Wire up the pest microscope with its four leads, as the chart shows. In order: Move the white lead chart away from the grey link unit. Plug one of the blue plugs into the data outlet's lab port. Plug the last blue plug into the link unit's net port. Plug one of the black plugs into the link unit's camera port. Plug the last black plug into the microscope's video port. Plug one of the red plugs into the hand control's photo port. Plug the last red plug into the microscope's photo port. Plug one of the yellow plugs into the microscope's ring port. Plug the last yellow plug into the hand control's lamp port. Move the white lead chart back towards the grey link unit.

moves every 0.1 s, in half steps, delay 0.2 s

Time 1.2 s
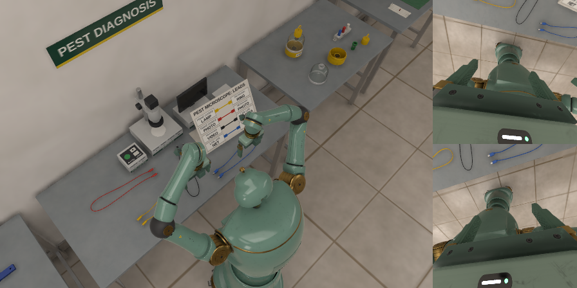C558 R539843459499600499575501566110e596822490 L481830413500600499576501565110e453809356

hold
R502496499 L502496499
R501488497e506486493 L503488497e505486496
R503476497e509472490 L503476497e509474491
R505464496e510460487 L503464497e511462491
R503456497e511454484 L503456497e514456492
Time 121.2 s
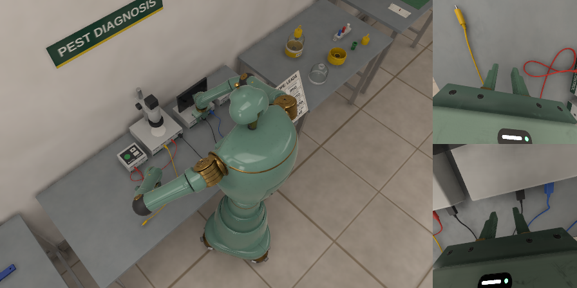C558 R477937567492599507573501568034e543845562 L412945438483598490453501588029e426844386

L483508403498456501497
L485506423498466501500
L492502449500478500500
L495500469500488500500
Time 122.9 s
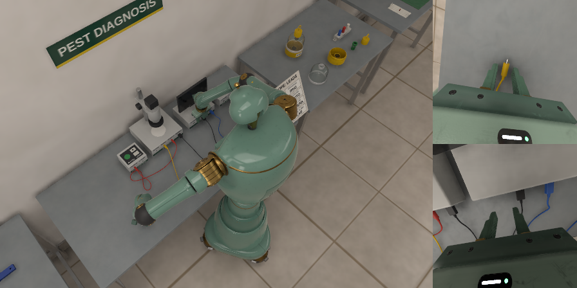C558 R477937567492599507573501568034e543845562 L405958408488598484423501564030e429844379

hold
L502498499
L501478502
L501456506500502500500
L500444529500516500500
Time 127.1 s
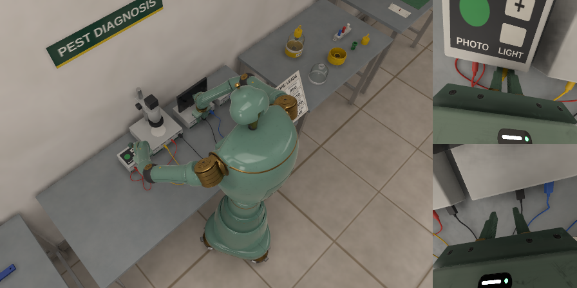C558 R477937566492599507573501568034e543845562 L396951498487598513573501568012e428859434

L496500502
L499500498
hold
hold
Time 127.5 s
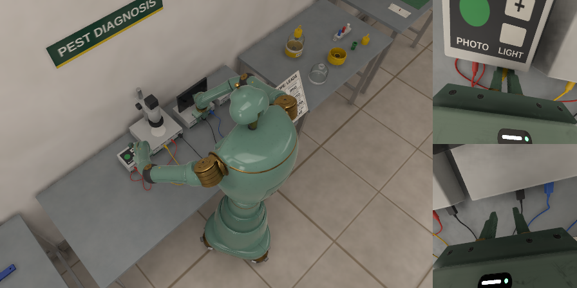C558 R477937567492599507573501568034e543845562 L396951498487598513573501568012e428859433

L500500500501500502516
hold
L501500497500500500500
L501500497
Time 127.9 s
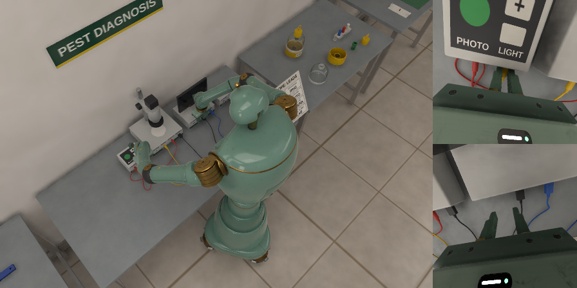C558 R477937567492599507573501568034e543845562 L396951498486598514573501568028e428859433

L502496499
L505476496
L507456492
L510448489
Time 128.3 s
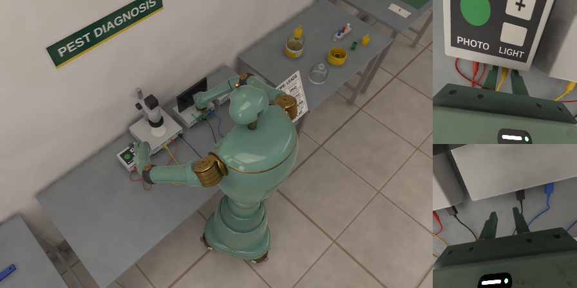C558 R477937567492599507573501568034e543845562 L396951497486598514573501568028e428859433

L509452490e479468472
L506466493
L503480497
hold
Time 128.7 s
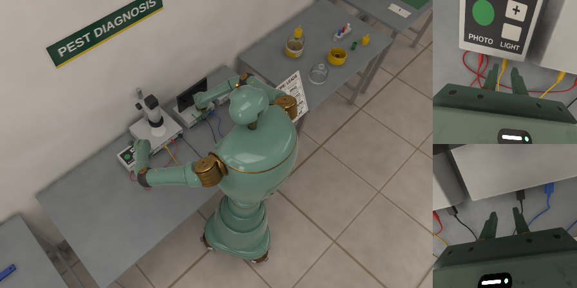C558 R477937566492599507573501568034e543845562 L398941496486598514573501568028e423853426

hold
hold
L502498499
B500495500
B500486500
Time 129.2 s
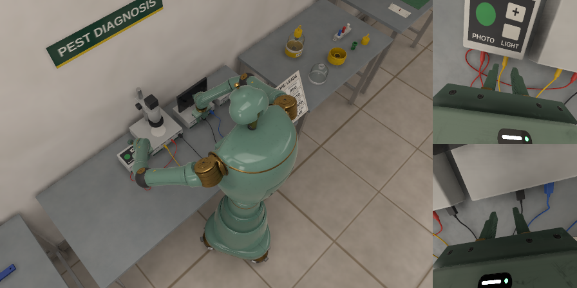C558 R477937567492599507573501568034e543845562 L398939495486598514573501568028e422852425

B500477500
B500468500
B500460500
B499453500
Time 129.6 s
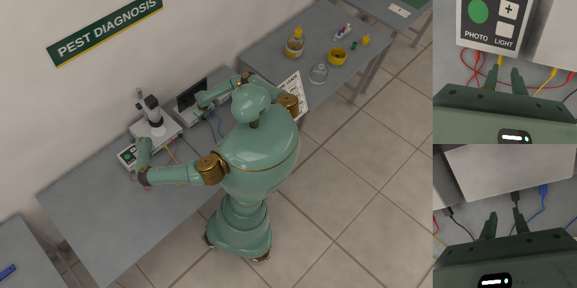C558 R482937571493599507573501568034e550845568 L403939500486598514573501568028e429852431

B499447500
B500444500
B500442500
B500441500
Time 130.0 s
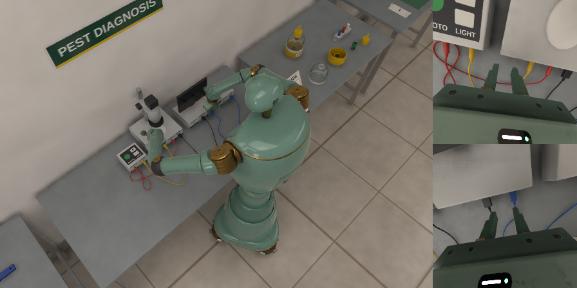C558 R495937583493599507573501568034e561845579 L416939512486598514573501568028e441852442

B500443500
B499447500
B499451500
B500457500
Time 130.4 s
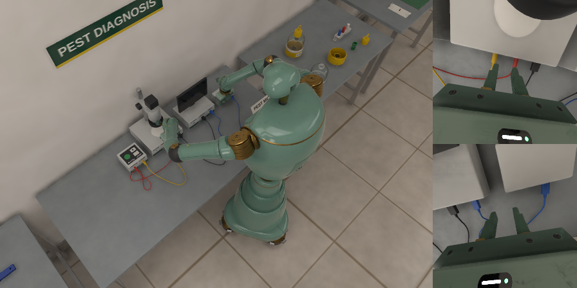C558 R514937601492599507573501568034e580845596 L435939529486598514573501568028e459852459

B500465500
B500474500
B500484500
B500493500
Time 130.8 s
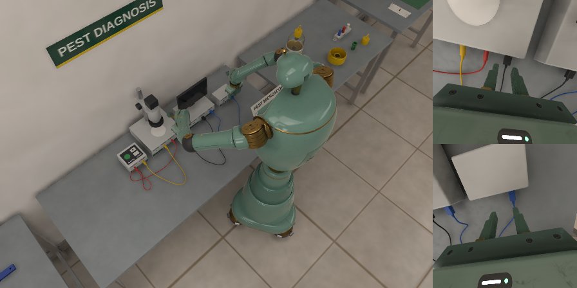C558 R529937615492599507573501568034e595845610 L450939543486598513573501568028e475852473

hold
hold
R519482503499490503500 L526484504503510497505
R538462507496478506505 L553468511505522496503
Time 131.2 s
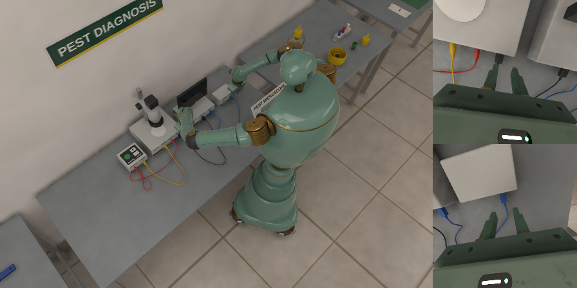C558 R531937616492599507573501568034e597845612 L451939545486598514573501568028e476852474

R559442509493466510500 L575452517507534492500
R569430508490458513500 L587442518509542490500
R575424510488456512500 L593438517510546487500
R577426510487456510500 L598440518508546483504
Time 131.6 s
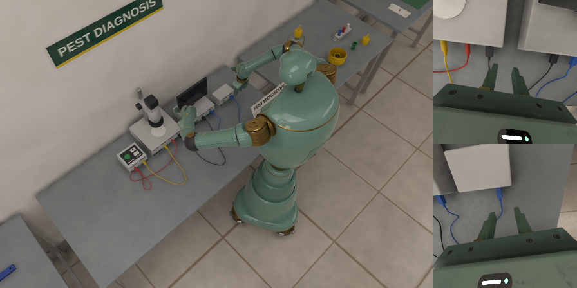C558 R540928617486599502559507581039e614838621 L463931547493598520585495553031e474848469

R578426509487454510500 L599440519506546484500
R583430509486454508500 L600442519504546485505
R587436509485454507500 L601444516503546483500
R589440508483454506505 L601444516502546484500
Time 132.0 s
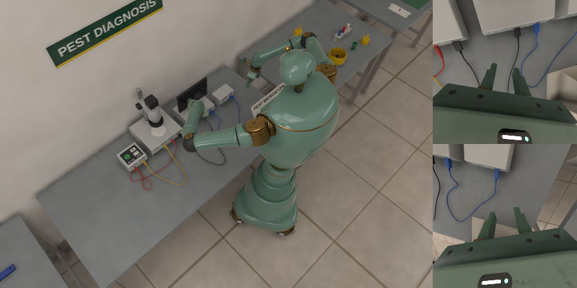C558 R556912620480597487528518594039e637830626 L484918551511596525596484521037e473845469

R594442508483454506500 L603444515501546482500
R596446509484454503500 L602446513499546483504
R601450510483454501500 L602448513497546484500
R603456511482454499500 L602450513497546484500
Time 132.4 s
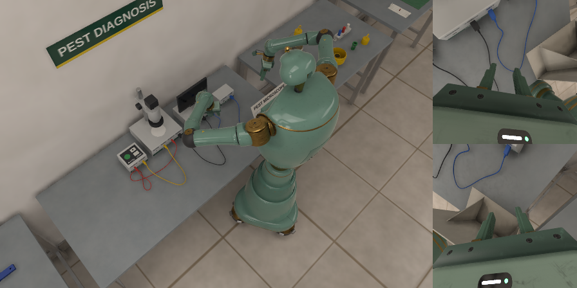C558 R575900622482594470495529596044e655826624 L506907555530594519595472488041e473843476

R607464514482454499500 L604454513494546483500
R609470515483454497504 L603456511494546483504
R611476514482456495500 L602458512493544485500
R607480514484458494500 L596462509492542488500
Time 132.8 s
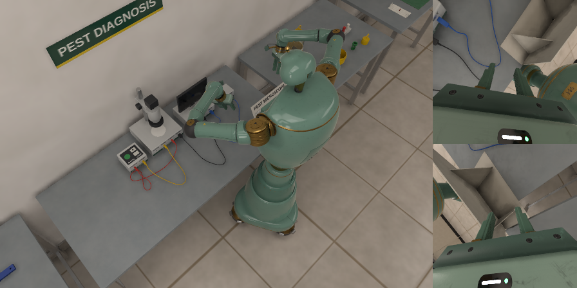C558 R598891625495589455464540584044e667824620 L528896558544589504582461458045e476841491

R589486513487466495500 L579468506493534490500
R567490507491474495500 L561476503494526492500
R540492502494482496500 L536486502498516495500
R521496502 L518494501498508496500
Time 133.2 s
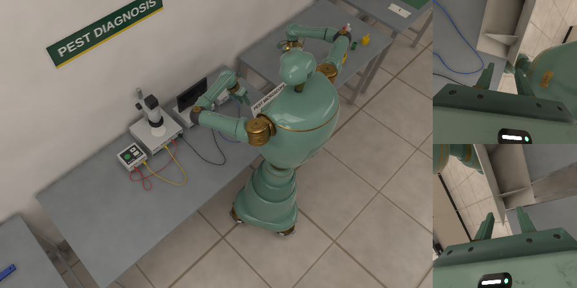C558 R618887628511584447444549567048e672823617 L546889560550585486563452439045e483839506

R509498500499496498503 L506498499
hold
R502500499499500498495
hold
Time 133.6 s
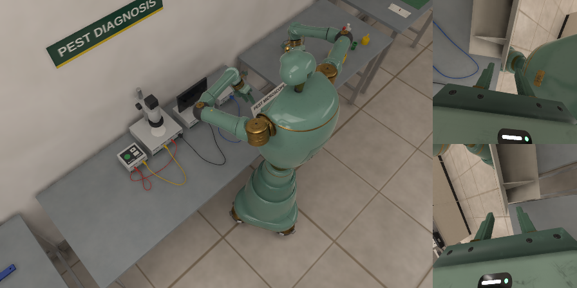C558 R622887628515583447441551562051e672823617 L550888560551584482559450436045e484839508

R499498498500500500500
R499498498
hold
hold
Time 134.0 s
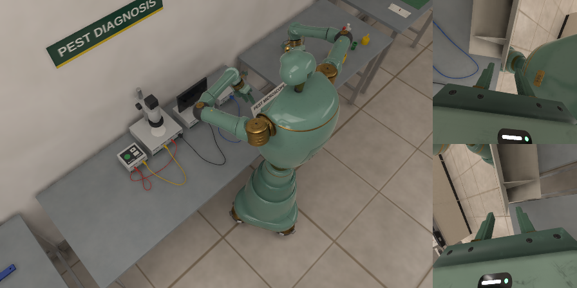C558 R622887628516583446441551562046e672823617 L550888560551584482559450436045e484839508

hold
R503518488 L510518493
R506538475e505500498 L521538488
R509548467e510506493 L528548485501502502500
R508548468e510510493 L529548487
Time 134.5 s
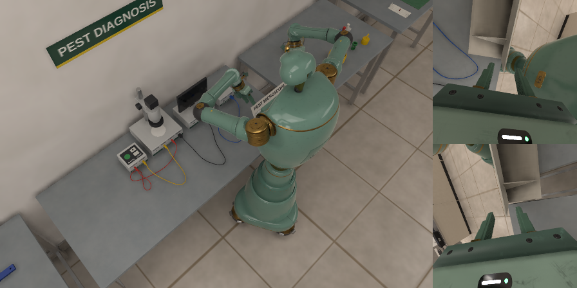C558 R622890626516583446441552562046e673823617 L551890560551584482559450436045e485840508

R506536475 L525536491
R503520488 L513520494
R501508493 L505508498
hold
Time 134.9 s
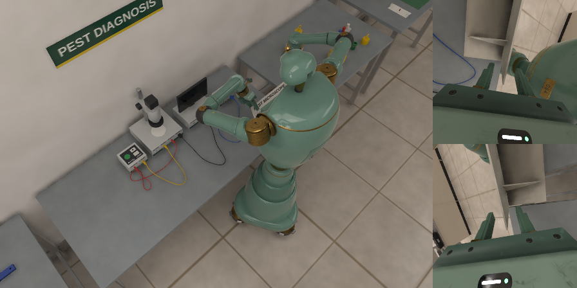C558 R624899621516583446441551562046e674825616 L557899557550584481559451436045e488847508

hold
R500498500500502500460 L499500498500500500460
R500498500500502500460 L499500498502500499460
R500498500500500500474 L499500498502500499460
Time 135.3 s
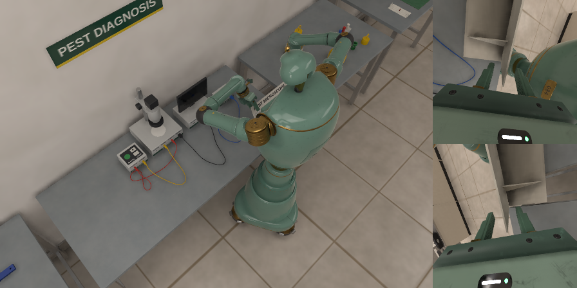C558 R624899620515583446441551563026e674825616 L557900557551584481559451436041e488848508

hold
R500496500 L500496500
R502480499 L500482500500500500500
R502464499 L502464499
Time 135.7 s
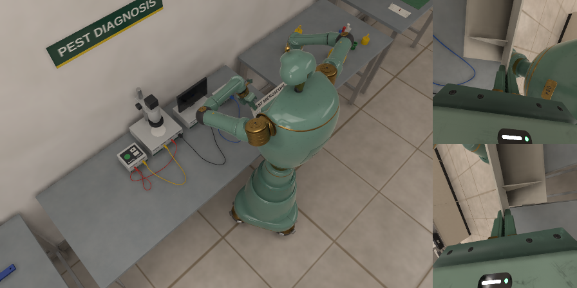C558 R624899620515583446441551563003e674825616 L557900557551584482559451436003e487848508

R502456499 L501456497
R500460500 L499460498
R500472500 L499472498
R500484500 L499486498
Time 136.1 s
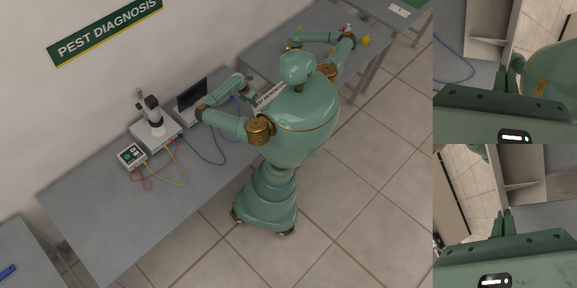C558 R624892620515583446441551563003e676824615 L557893557551584482559451436003e486844509

L499494498
hold
hold
R474498492 L474498492
R447498484 L445498485
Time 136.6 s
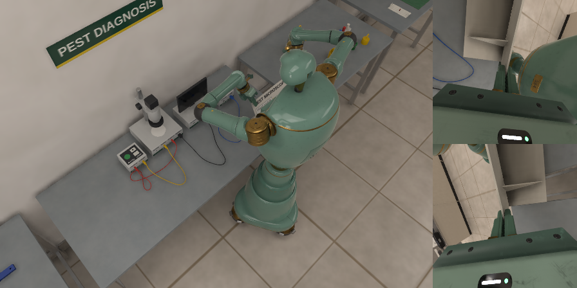C558 R624889620515583447441551563003e677823615 L557890557551584482559451436003e486842509

R423498475500502500500 L419498480
R411498472 L406498476
R404496473 L403498473500500500500
R405496474e424498530 L403498475
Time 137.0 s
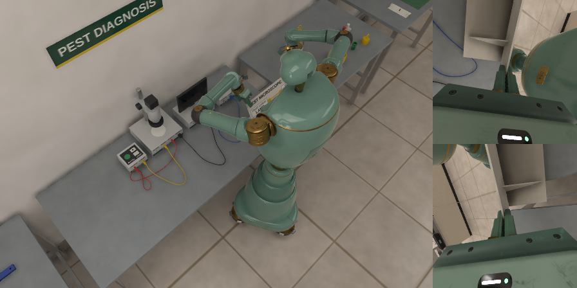C558 R614889617515583446442551563003e671823618 L547890555551584482558451435003e481840503

R405498474 L403498475498500501500
R404498473500502500500 L401498474
R404498471 L400498472
R404498471 L400498472
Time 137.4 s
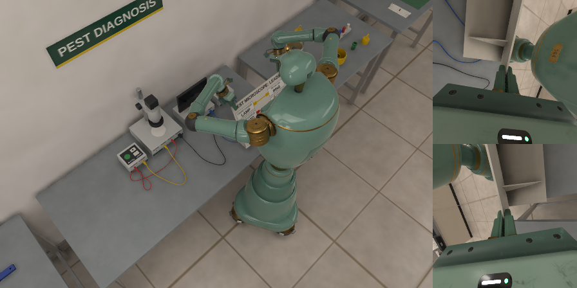C558 R591889611515583446442551563003e650824625 L524890548551584481558450435003e474837488

R404498473 L401498474499500503500
R404498473500502500500 L402498476
R406498472 L402498476
R409500473 L403502475499500503500
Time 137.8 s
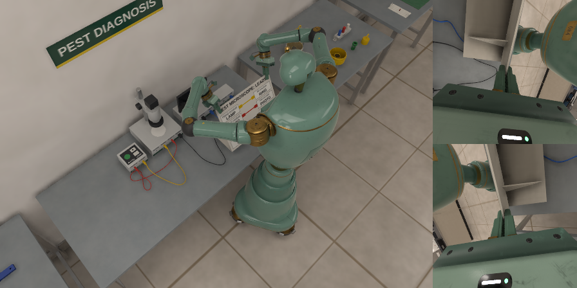C558 R570889604514583446443551564003e631826626 L502889543551584481557451435003e472835481

R418512478 L415514481
R431526487e426514481 L429528488
R457538497 L457538497
R484542503 L485542500
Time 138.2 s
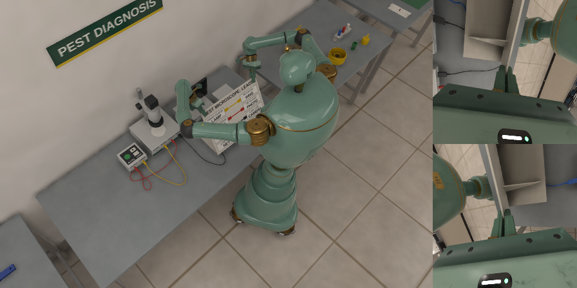C558 R551890599514583446444551565003e613828623 L482892538551584481557451434003e471835480

R501532502 L501532502
R503516501 L503516501
R503506501
hold
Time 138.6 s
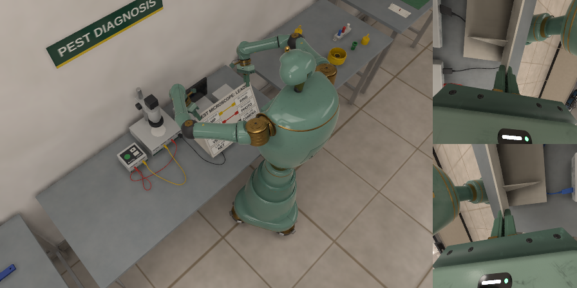C558 R547898599513583446443551565003e610832622 L479899538550584481557451434003e472838481

L499506498
hold
R502504499500500500540 L501506497500502500540
R502504499500500500540 L501506497500500500540
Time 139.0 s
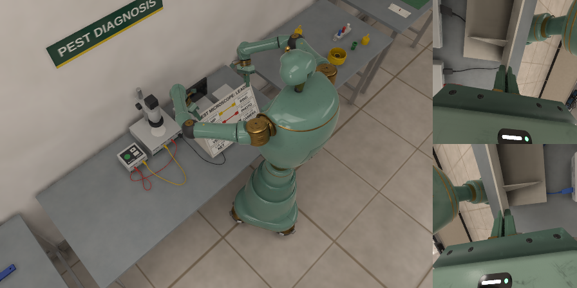C558 R547898599513583446443551564003e610832621 L479899538550584481557451434003e473838482

R502502499500500500532 L502502499500500500532
hold
R501494502 L500494500
R497476512 L487478506
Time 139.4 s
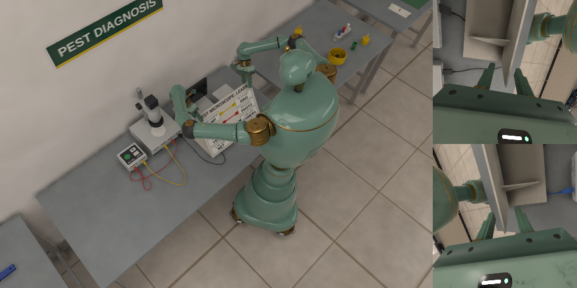C558 R548899599513583446443551565046e610832621 L479900538550584480556451434046e473839482

R496454526 L475456509
R509432529 L473432494
R527422521 L479422477
R539432504 L494434461
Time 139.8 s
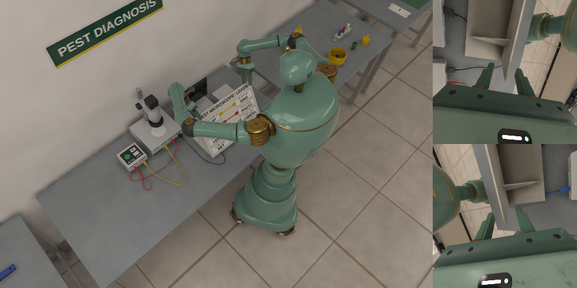C558 R547892603513583446443551565046e611827622 L475893539550584481557451434046e472834482

R542456490 L507456457
R532476488 L509476467
R516488493 L506488484
L502496495
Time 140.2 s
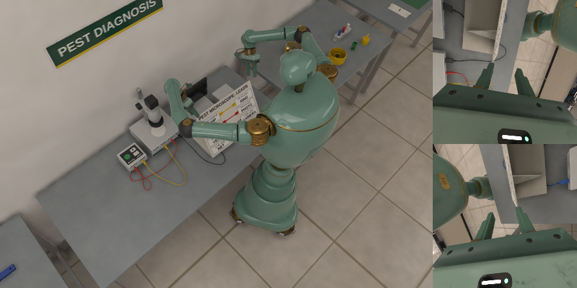C558 R554880604513583446443551565046e619822625 L474882532550585481557451434046e470828475

R502500499
hold
hold
hold
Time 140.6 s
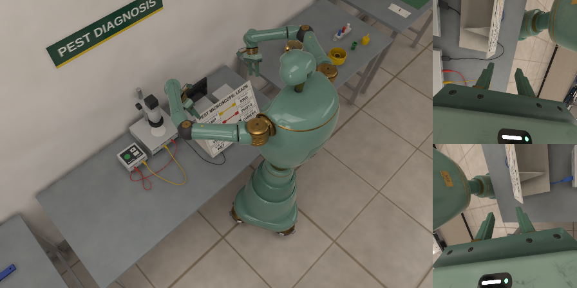C558 R556879603513583446443551565046e621821625 L474880530550584481557451434046e469827473

hold
R502500499
hold
hold
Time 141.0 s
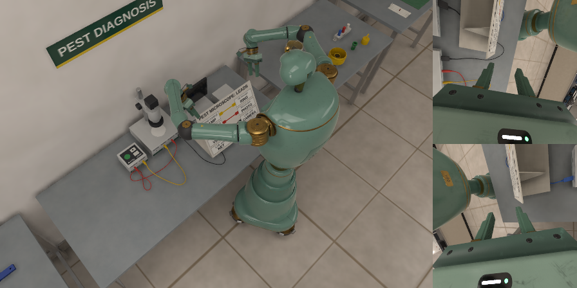C558 R556879603513583446443551565046e621821625 L474880530550584480557451434046e469827473

hold
hold
hold
hold
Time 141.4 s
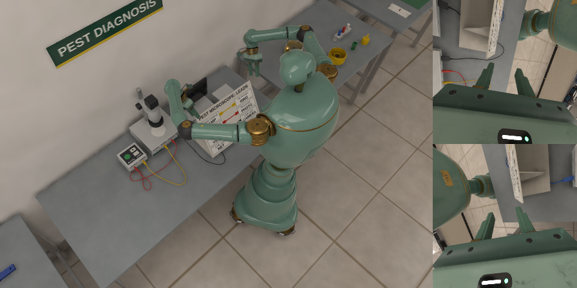C558 R556879603513583446443551565046e621821625 L474880530550584480557451434046e469827473

done
